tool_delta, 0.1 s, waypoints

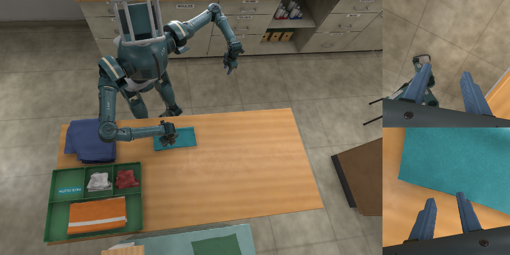R -41 1246 410, -4 100 -3, 76 5 65, 31. L 337 1147 909, 0 100 0, 35 -1 -94, 44. Base. Camera 1323, 7 92 38, 100 -8 0

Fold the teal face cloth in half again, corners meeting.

R495522499501500514500 L499501500 B500500500
